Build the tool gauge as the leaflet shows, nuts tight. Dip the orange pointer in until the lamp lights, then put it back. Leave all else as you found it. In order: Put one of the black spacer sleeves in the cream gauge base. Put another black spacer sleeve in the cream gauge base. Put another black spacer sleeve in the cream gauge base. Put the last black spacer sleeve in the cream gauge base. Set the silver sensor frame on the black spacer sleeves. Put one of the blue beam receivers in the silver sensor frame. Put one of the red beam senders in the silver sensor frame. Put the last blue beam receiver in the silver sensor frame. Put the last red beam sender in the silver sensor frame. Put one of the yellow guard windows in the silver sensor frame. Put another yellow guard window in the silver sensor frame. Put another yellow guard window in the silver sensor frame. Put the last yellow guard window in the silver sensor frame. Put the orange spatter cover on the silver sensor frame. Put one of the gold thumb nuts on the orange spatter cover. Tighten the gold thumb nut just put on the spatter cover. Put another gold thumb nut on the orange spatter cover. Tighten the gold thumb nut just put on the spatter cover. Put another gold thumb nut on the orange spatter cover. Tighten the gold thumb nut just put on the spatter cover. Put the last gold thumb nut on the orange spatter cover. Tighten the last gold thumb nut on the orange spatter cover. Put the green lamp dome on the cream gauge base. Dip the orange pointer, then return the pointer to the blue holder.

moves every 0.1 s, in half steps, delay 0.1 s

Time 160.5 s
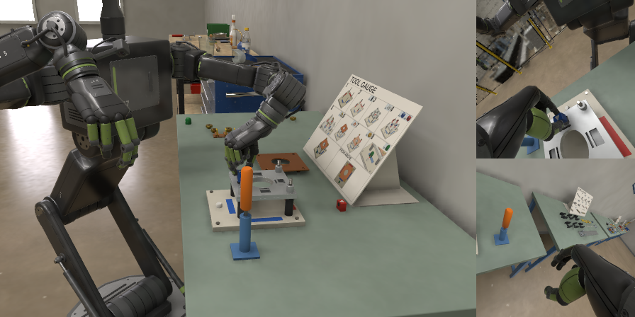C522 R446564419500600499575500434041t515519624i524575625m506575626r490540566l479539560e357545424 L501599482501600499598500520003t514466624i516441625m507455563r490457556l478458551e522558557

hold
Lt502489497
hold
hold
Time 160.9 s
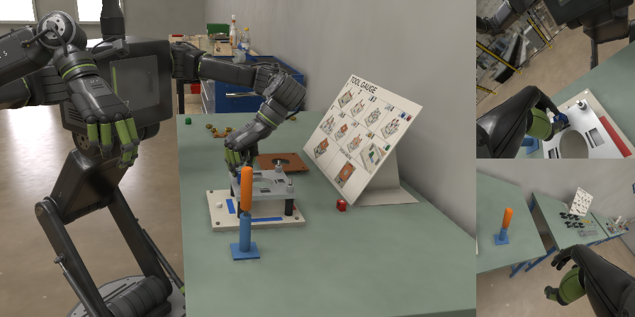C522 R446564419500600499575500434041t515519624i524575625m506575626r490540566l479539560e357545424 L501599482501600500598499520003t514466624i516441625m507455563r490457556l478458551e522558557

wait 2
L501498504
L503498504500502500500
L503500504
L500504502
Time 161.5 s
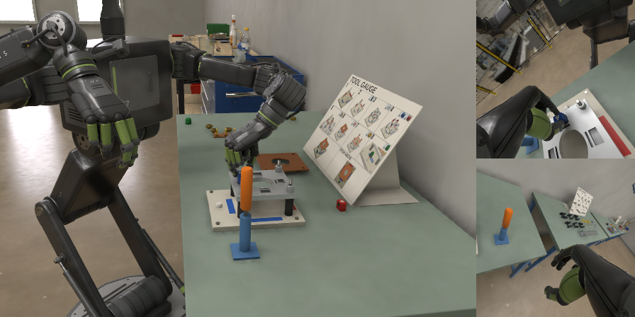C522 R446564419500600499575500434041t515519624i524575625m506575626r490540566l479539560e357545424 L501599482501600500598499519003t515467624i516441625m507455563r490457556l478458551e522558557

L498506502
L499508504
L499508504e500498502
L499508504
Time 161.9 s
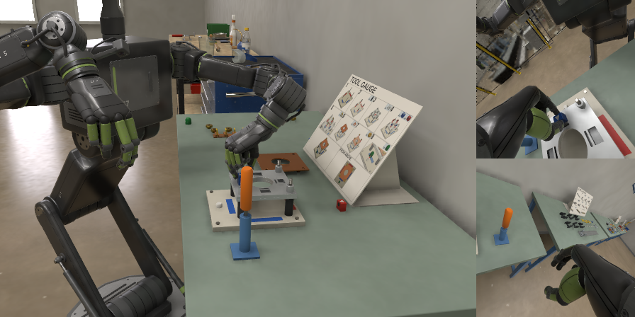C522 R446564419500600499575500434041t515519624i524575625m506575626r490540566l479539560e357545424 L501601482501600500598499519003t515467624i516441625m507455563r490457556l478458551e522559557

L500504502
hold
hold
hold
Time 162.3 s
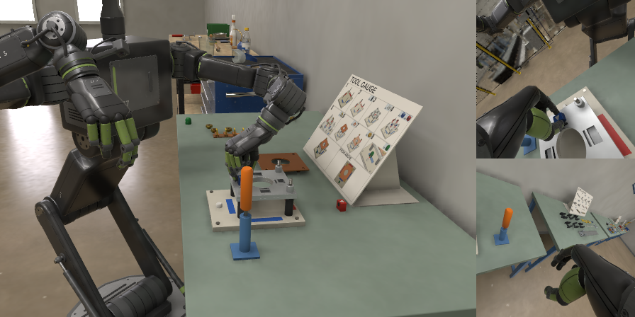C522 R446564419500600499575500434041t515519624i524575625m506575626r490540566l479539560e357545424 L501602482501600500598499519003t515467624i516441625m507455563r490457556l478458551e522559557

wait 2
Lt501494499i501505499
Lt500501500i500501500
Lt500502500i500498500
Lt500504500i499496500
Lt500509500i499490500m500500502r500501502l500501501
Li499490500m500503504r500503503l501503503
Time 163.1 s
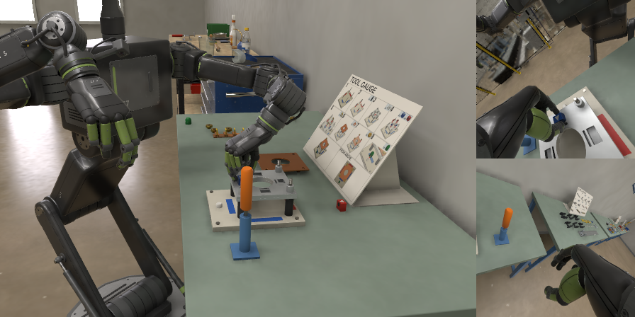C522 R446564419500600499575500434041t515519624i524575625m506575626r490540566l479539560e357545424 L501602482501600500598499519008t515470624i515438625m507455563r490457556l478458551e522559557

Li500493500m500501507r500502506l500501504
Lt500502500m500500504r500501504l500501503
Lm500500506l501501506
Lm500500502r500500502
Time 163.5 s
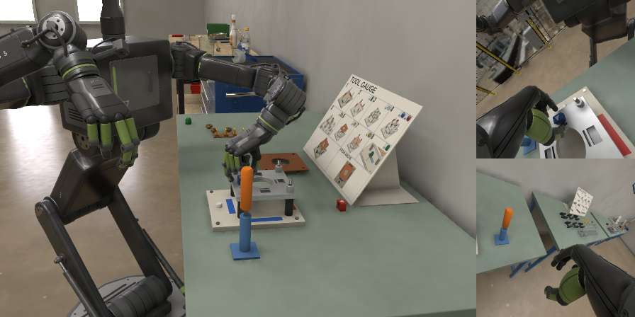C522 R446564419500600499575500434041t515519624i524575625m506575626r490540566l479539560e357545424 L501603482501600500598499519019t515477624i515430625m507457569r490459561l478460554e522559557

L498484502m500500502r500500502
L499460504500498500500m500500502r500500502
L506450519500490500500r500500502
L518458545498478500500r500500502
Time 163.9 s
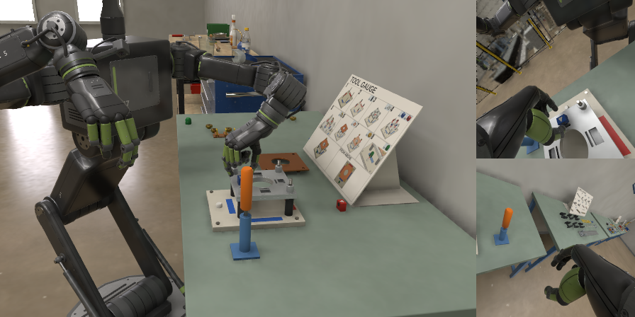C522 R446564419500600499575500434041t515519624i524575625m506575626r490540566l479539560e357545424 L501599482501600500598499519019t514477624i515429626m507457572r490459563l479461559e522557557

L530472566498468500500m499499502r500500502
L536484575500462500500e523492602
L537492579500460502500
L535494579500462502500
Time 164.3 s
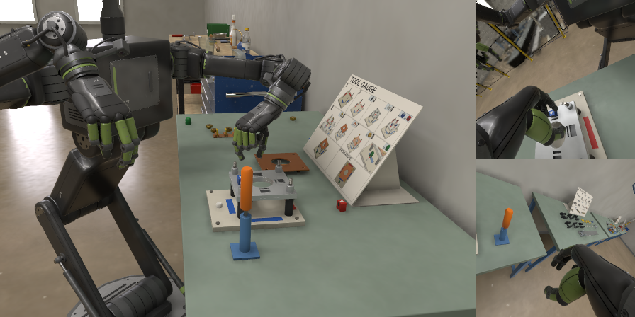C522 R446564420500600499575500434041t515519624i524575625m506575626r490540566l479539560e357545424 L508592497501600499590499544019t514477624i515429626m506457574r490460566l479461559e527555574

L535496581500462500500
L535498581500462500500
L537500581500462500500
L539502580500462500500e479488595
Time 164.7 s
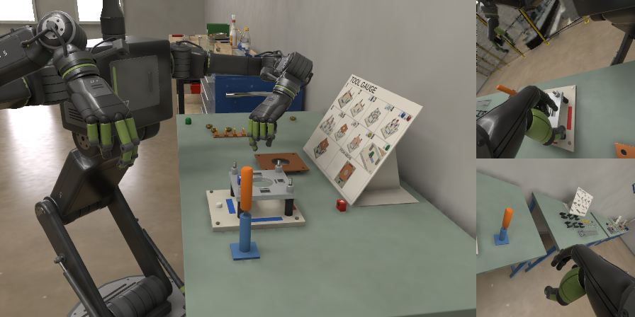C522 R446564419500600500575500434041t515519624i524575625m506575626r490540566l479539560e357545424 L515592512501600499576500566019t514477624i515429626m506456574r490460566l479461559e528555598

L537504581500462502500
L535504579500462502500
L535504581500462500500
L537502581502462500500
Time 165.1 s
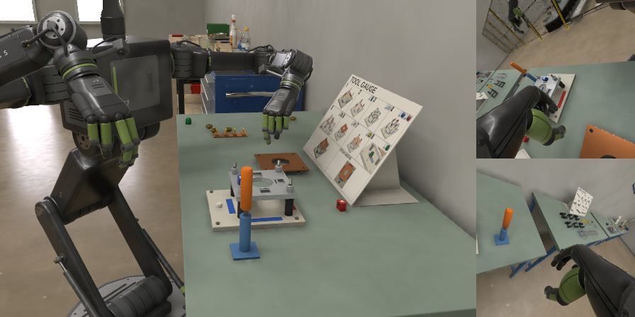C522 R446564420500600499575500434041t515519624i524575625m506575626r490540566l479539560e357545424 L524593529500600499553500585019t514477624i515429626m506456574r490460566l479461559e522554619

L537502579502462500500
L534504577500462500500
L535504579500462500500
L537502581500462500500
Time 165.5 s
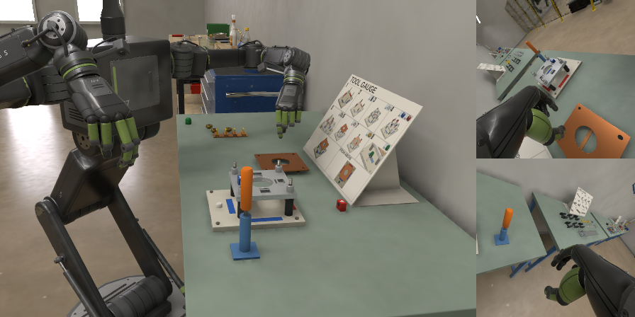C522 R446564420500600499575500434041t515519624i524575625m506575626r490540566l479539560e357545424 L532594546500600500526500596019t514477624i515429626m506456574r490460566l479461559e511552636

L537502581500462500500
L535502581500462500500
L526500562502470500500
L511498528
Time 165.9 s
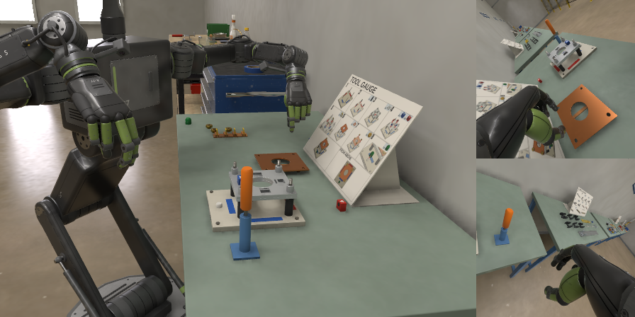C522 R446564420500600499575500434041t515519624i524575625m506575626r490540566l479539560e357545424 L540595564500600500497500600019t514477624i515429626m506456574r490460566l479461559e499548649

L503498506
hold
hold
L498498500500500498500
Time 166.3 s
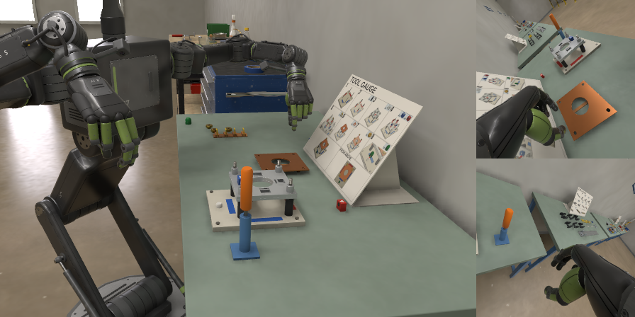C522 R446564420500600499575500434041t515519624i524575625m506575626r490540566l479539560e357545424 L542595568500600501491499600019t514477624i515429626m506456574r490460566l479461559e497548650

L499498506500498498500
L512500534500484500500
L528502564500468500500
L534502577500462500500e455492531
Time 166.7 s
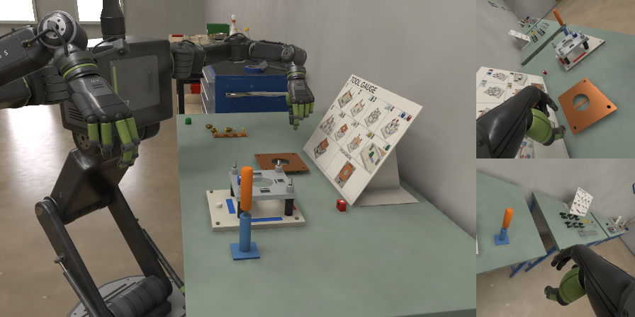C522 R446564420500600499575500434041t515519624i524575625m506575626r490540566l479539560e357545424 L544595572501600501483499598019t514477624i515429626m506456574r490460566l479461559e495547652

L533500579500462500500
L534500577500462500500
L536504577500462500500
L536506575500462500500
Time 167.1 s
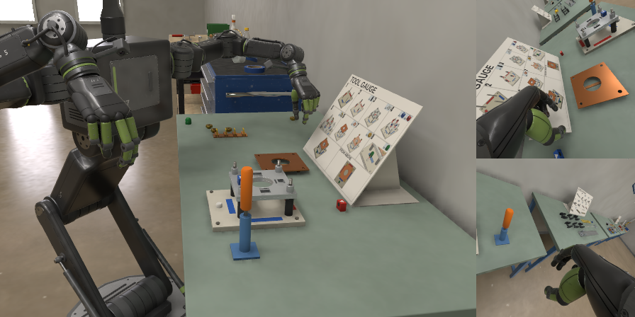C522 R446563420500600499575500434041t515519624i524575625m506575626r490540566l479539560e357545424 L552596589500600500455500589019t514477624i515429626m506456574r490460566l479461559e486545657

L536504577500460500500
L535502579500462500500
L535502581502462500500
L535502581502462500500e483500507
